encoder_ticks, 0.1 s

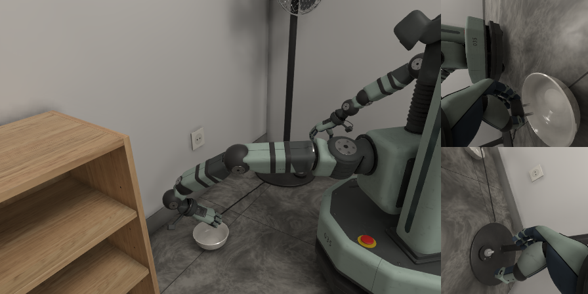R joints 135 -3 28 97 -3 -7 -52, 531 39 257, 19 -7 -98, 40 92 1, 62, tips 13 2 104, 18 76 105, 4 77 105, -11 77 102. L joints 114 78 -2 48 23 -91 139, 251 593 102, 48 -25 -84, 47 88 0, 29, tips 2 -18 103, 17 -58 105, 3 -61 106, -11 -60 102. Torso joints 5. Camera -651 657 878, 89 -11 -45, -15 -99 -4
3580,2018,2368,3154,2012,1972,1451,62,13,2,104,18,76,105,4,77,105,-11,77,102,3341,2938,2021,2598,2310,1017,3625,29,2,-18,103,17,-58,105,3,-61,106,-11,-60,102,5

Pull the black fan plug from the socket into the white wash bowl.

3580,2019,2368,3154,2011,1972,1450,62,13,2,104,18,76,105,4,77,105,-10,77,102,3347,2940,2011,2594,2317,1017,3621,14,16,-56,87,17,-36,97,3,-46,100,-10,-55,101,5
